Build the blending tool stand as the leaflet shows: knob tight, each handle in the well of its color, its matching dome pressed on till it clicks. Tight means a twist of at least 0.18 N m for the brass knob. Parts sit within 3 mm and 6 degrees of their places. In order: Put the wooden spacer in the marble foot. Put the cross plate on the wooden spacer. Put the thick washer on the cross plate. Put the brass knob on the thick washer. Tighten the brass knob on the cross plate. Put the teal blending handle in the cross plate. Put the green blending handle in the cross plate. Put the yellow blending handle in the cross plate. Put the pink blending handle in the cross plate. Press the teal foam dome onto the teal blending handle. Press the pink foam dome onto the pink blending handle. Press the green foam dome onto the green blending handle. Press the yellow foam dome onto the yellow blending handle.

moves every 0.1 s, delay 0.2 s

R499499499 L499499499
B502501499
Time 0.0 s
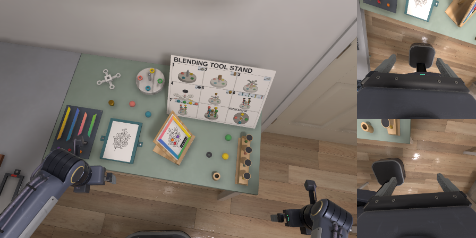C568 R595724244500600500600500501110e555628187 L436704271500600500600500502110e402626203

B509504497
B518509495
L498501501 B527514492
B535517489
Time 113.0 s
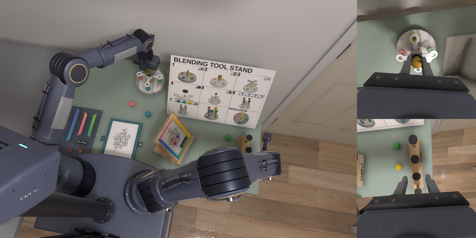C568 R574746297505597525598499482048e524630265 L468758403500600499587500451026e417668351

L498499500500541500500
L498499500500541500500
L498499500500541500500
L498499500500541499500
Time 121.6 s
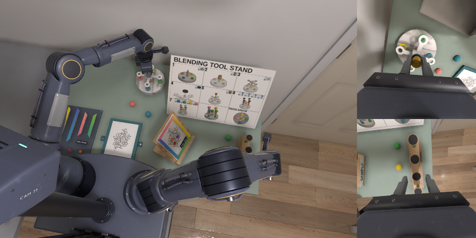C568 R574746297505597525598499482048e524630265 L468758403500600500502500400026e412671354

hold
hold
L499499499500504500500
L499499499500509500500
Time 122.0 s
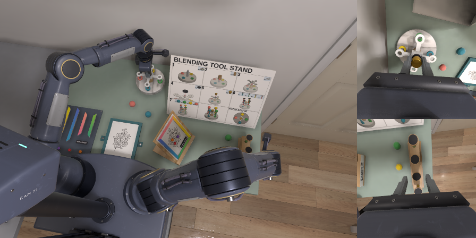C568 R574746297505597525598499482048e524630265 L468758403499600500493500400026e412671355

L499499499500518500500
L499499498500525500500
L499499498500529500500
L499499498499531500500
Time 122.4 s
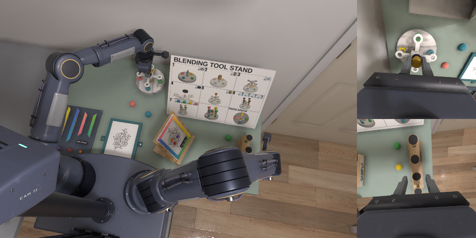C568 R574746297505597525598499482048e524630265 L468758403499600500474500403026e411671355

L499499498499533500500
L499499498500531500500
L499499498500530499500
L499499498500529499500
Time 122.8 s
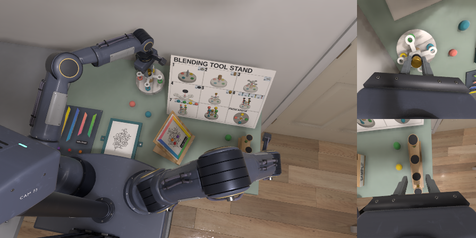C568 R574746297505597525598499482048e524630265 L468758404499600500439499421026e410673356

L499498498500522500500
L499498498500514500500
L499498498500507500500
hold
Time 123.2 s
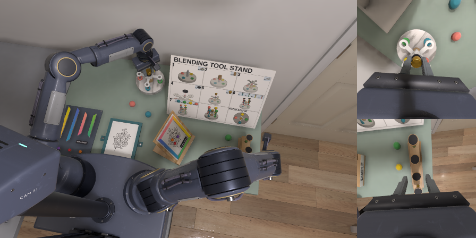C568 R574746297505597525598499482048e524630265 L468758404500600500413500451026e409674357

hold
L499499498500500500512
hold
hold
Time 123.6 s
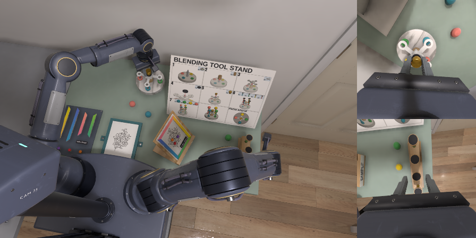C568 R574746297505597525598499482048e524630265 L468758404500600500410500456026e409674357

hold
L499499500500498500500
L499499500500493500500
L499499499500485500500
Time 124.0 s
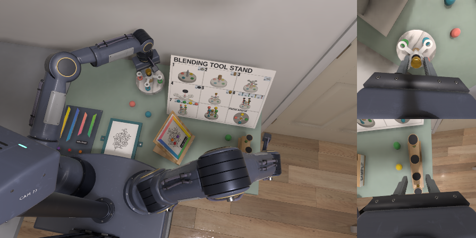C568 R574746297505597525598499482048e524630265 L468758403499600500410500455038e409674357

L499499499500472500500
L499499499500460500500
L499499500500453499500
L499499500500451499500
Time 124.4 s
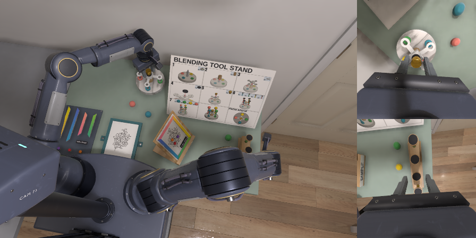C568 R574746297505597525598499482048e524630265 L468758403499600500428499431038e410673356

L499499499500450500500
L499499499500450500500
L499499499500449500500
L499499499500450500500e505499498
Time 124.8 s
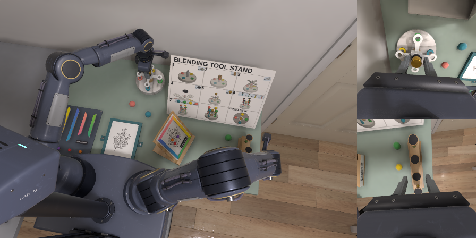C568 R574746297505597525598499482048e524630265 L468758403500600500491500400038e412671355

L498499499500450500500
L498499499500450500500
L499498499500449500500
L499499499500449500500
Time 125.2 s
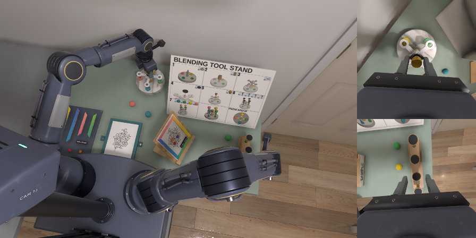C568 R574746297505597525598499482048e524630265 L467758403500600500560500420038e414669353

L499499499500450500500
L498499499500451500500
L499499499500452500500
L499499499500455500500
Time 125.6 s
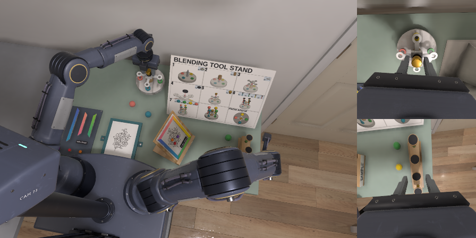C568 R574746297505597525598499482048e524630265 L467758403500600500598500482038e418667350

L499499499500465500500
L499499499500477499500
L499499499500489499500
hold
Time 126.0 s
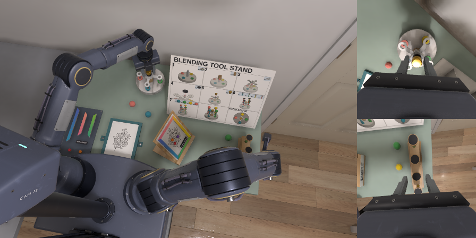C568 R574746297505597525598499482048e524630265 L468758403500600500592500539038e421666348

L499499500500500500500
L499500500500500500497
L499500499
hold
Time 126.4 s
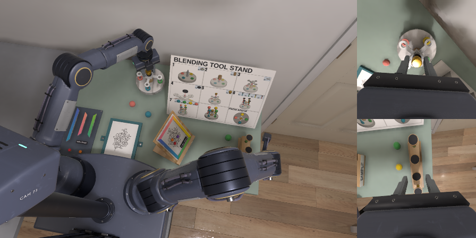C568 R574746297505597525598499482048e524630265 L468758403501600499590500544038e422666348

L499499499500500500497
L499499499500500500497
hold
L499499499500500500497
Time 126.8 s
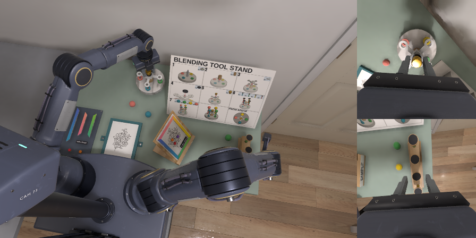C568 R574746297505597525598499482048e524630265 L468758403500600499590500544032e422666348

hold
L499499499500500500497
hold
L498499499500500500497
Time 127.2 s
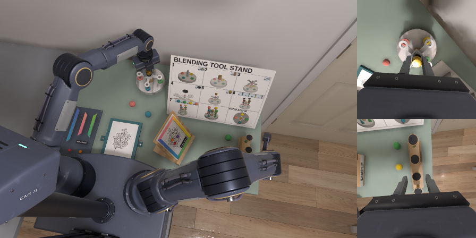C568 R574746297505597525598499482048e524630265 L468758403500600499590500544027e422666348

hold
L498499499500500500497
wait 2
L498499499500503500500
L498500499500507500500
L498500499500514500500
L498500500500520500500
L498500499500522500500
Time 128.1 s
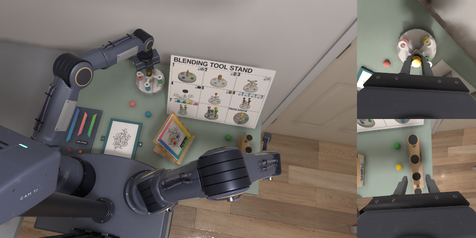C568 R574746297505597525598499482048e524630265 L468758403500600499592500540026e422666348

L498500499500521500500
L498500499500516500500
L498500499500511500500
hold
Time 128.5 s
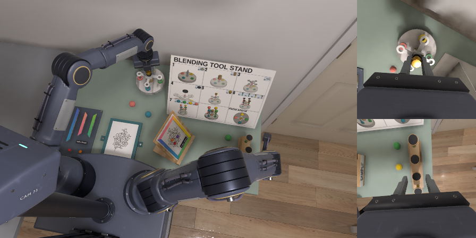C568 R574746297505597525598499482048e524630265 L468758403500600499599500512026e420667349

L498499499500502500500
hold
hold
hold
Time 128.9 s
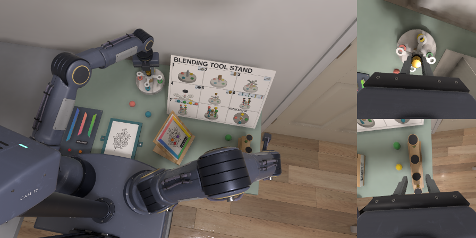C568 R574746297505597525598499482048e524630265 L468758403500600499600500502026e420667349

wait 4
L498499499500500500494
hold
L498500499500503500500
L498500498500506500500
L498500498500511500500
L498500498500515500500
L498499498500517500500
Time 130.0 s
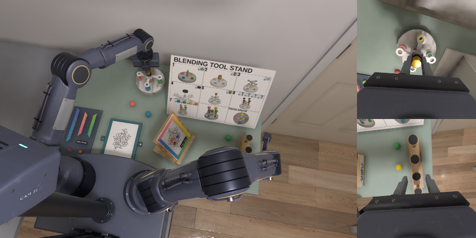C568 R574746297505597525598499482048e524630265 L468758403500600499600500496026e419667350

L498499498500517500500
L498499499500514500500
L498499499500509500500
hold
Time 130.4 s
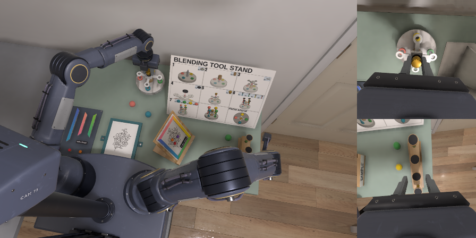C568 R574747297505597525598499482048e524630265 L468758403500600499597499475026e418667350

hold
hold
hold
hold
hold
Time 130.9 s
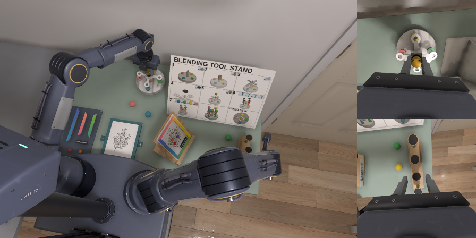C568 R574746297505597525598499482048e524630265 L468758403500600499595499468026e418667350

hold
L499499499500504500500
L499499499500508500500
L499499499500514500500
L498499499500519500500
L498499499500522500500
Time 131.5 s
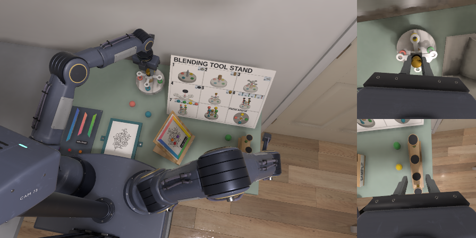C568 R574746297505597525598499482048e524630265 L468758403500600499591500458026e418668351

L498499499500521500500
L498499499500517500500
L498499499500512500500
hold
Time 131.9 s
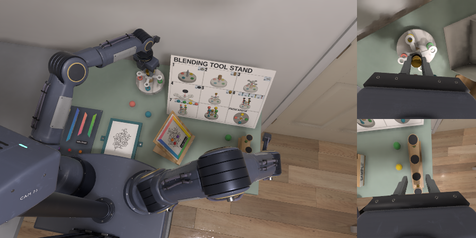C568 R574746297505597525598499482048e524630265 L467758403500600499576499435026e416668352

hold
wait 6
L499499500501501500524
hold
hold
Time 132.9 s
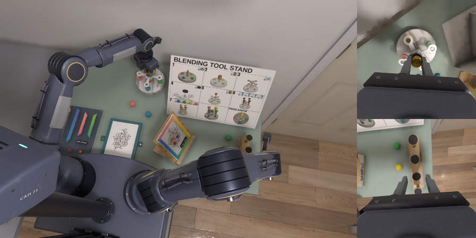C568 R574746297505597525598499482048e524630265 L467758403500600499572499431026e416668352

L499499500500500500500
hold
L499500498
hold
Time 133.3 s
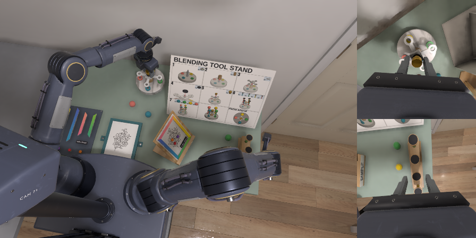C568 R574746297505597525598499482048e524630265 L467758403500600499572500431050e416668352

L499499499500498500500
L499499499500495500500
L500500499500491500500
L500500499500489499500
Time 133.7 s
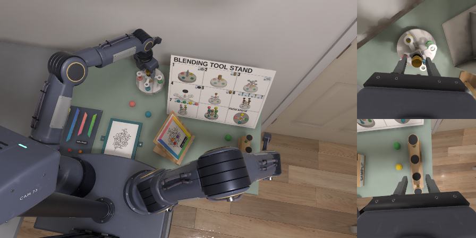C568 R574746297505597525598499482048e524630265 L467758403500600499574500432050e416668352

L499500499500486499500
L498500500500485500500
L499500499500485500500
L499500499500485500500
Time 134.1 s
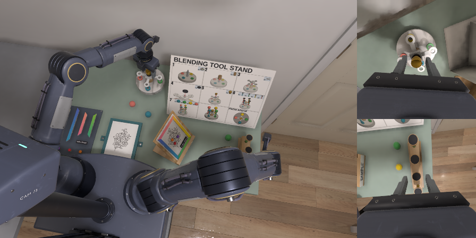C568 R574746297505597525598499482048e524630265 L467758403500600499583499444050e417668351

L498500499500484500500
L499502499500486500500
L499504499500490500500
L499506500500493500500
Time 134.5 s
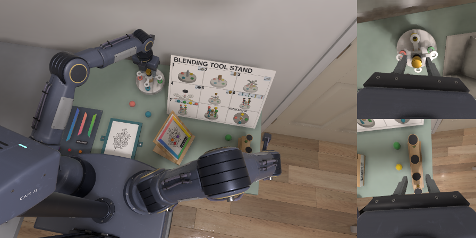C568 R574746297505597525598499482048e524630265 L467759403500600499594499467050e418668351

L499506500500494500500
L499505500501496500500
L500503499501497500500
hold
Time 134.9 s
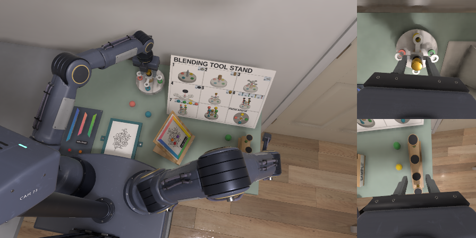C568 R574746297505597525598499482048e524630265 L467761403500600499597500477050e419669351

L499500499
L499500499500500500494
hold
L499499499
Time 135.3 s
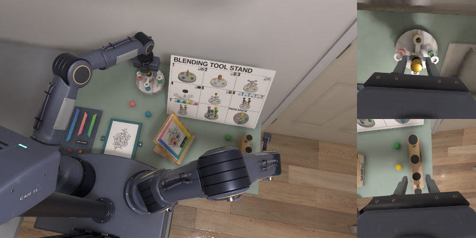C568 R574746297505597525598499482048e524630265 L468762403500600500598500479050e420669351

hold
L499499500500500499494
L499499499500500499494
L499499499500500500494
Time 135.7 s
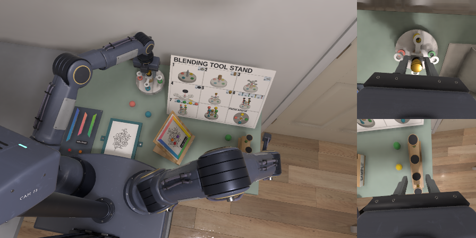C568 R574746297505597525598499482048e524630265 L468762403500600500598500479041e420669351

L499499499500500500494
L499500499500500500494
L498499499500500500494
hold
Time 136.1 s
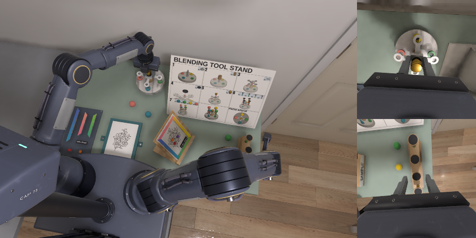C568 R574746297505597525598499482048e524630265 L468762403500600500598499479032e420669351

L498499499500500500494
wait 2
L499499499500499500500
L499500499500498500500
L499499499500497500500
L499499499500497500500
L499499499500496500500
L499499500500496500500
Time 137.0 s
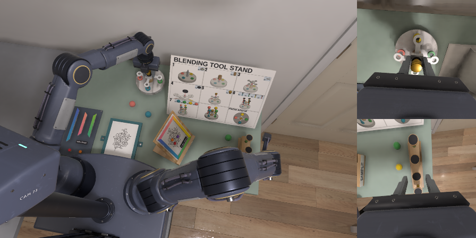C568 R574746297505597525598499482048e524630265 L468762403500600500598500481031e420669351

L498500500500496500500
hold
hold
hold
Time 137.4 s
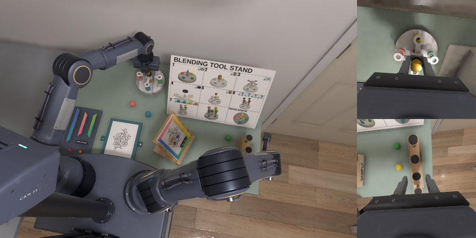C568 R574746297505597525598499482048e524630265 L468762403500600499599500484031e420669351

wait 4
L498500500500499500500
L499500500500498500500
L498500500500497500500
hold
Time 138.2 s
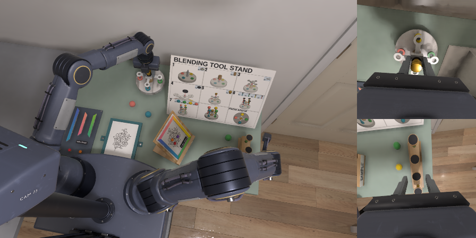C568 R574746297505597525598499482048e524630265 L468762403500600499599500486031e420669351

L498500500500497500500
hold
hold
L498500500500499500515
